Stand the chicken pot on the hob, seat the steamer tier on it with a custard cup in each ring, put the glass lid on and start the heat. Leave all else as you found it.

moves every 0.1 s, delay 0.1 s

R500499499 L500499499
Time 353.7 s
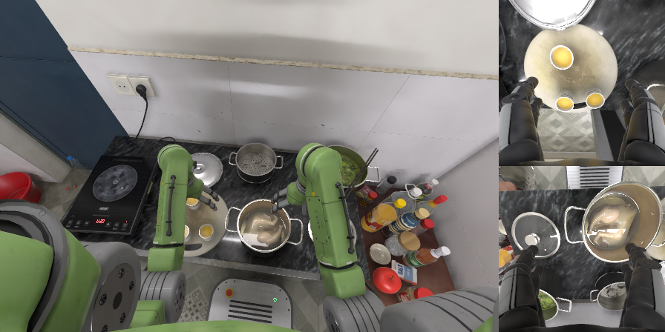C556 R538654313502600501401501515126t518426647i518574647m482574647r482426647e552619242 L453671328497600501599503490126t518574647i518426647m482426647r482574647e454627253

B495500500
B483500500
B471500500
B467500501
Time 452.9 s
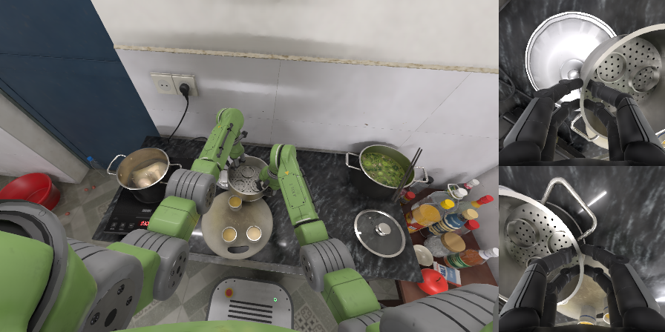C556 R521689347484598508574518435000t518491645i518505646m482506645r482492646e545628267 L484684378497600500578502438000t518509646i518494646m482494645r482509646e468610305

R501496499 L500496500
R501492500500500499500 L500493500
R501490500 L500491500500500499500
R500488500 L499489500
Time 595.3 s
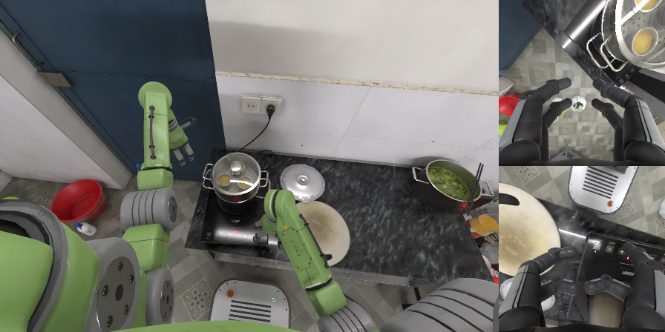C556 R522694306502600501401502484066t518487634i518569647m482511608r482489608e553635235 L441651363504600497565495424031t518524647i518476647m482477646r482524647e449607291

R496502507501501497500
R497503507501501496500
R497504507501501496500
R498506506501501495500
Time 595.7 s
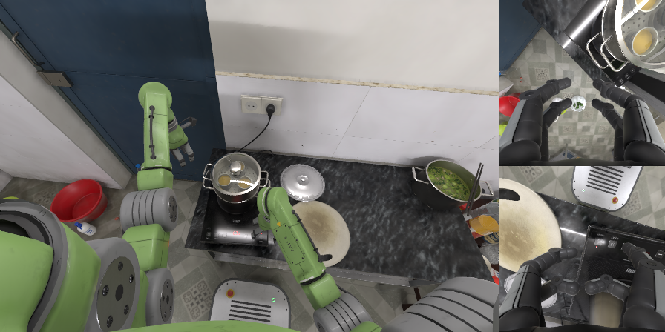C556 R521696310508600503401508485066t518487635i518569647m482511608r482489608e551635239 L441651363504600497565495424031t518524647i518476647m482477646r482524647e449607291

R498506506501502495500
R498506505501502495500
R499507504501501495500
R500507502501501496500
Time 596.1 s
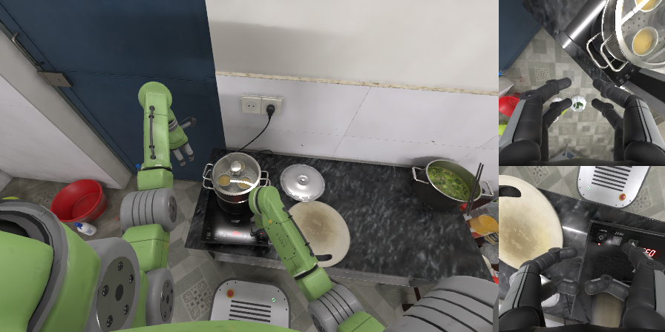C556 R520699312515599503402516488066t518487635i518569647m482511608r482489608e549636243 L441651363504600497565495424031t518524647i518476647m482477646r482524647e449607291

R500507500
R500508499
R500509498
R500509498
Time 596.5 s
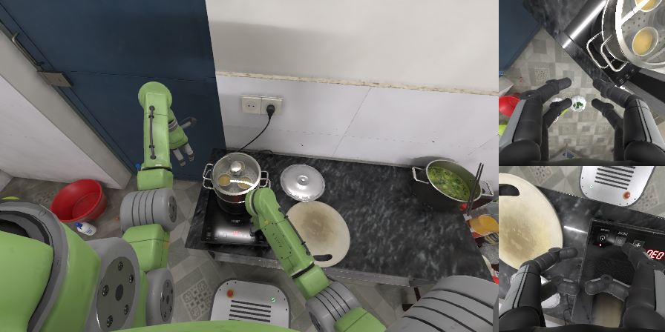C556 R520702313518598503402518489066t518487635i518569647m482511608r482489608e548637244 L441651363504600497565495424031t518524647i518476647m482477646r482524647e449607291

R500507499
R500506500
R501505500
hold
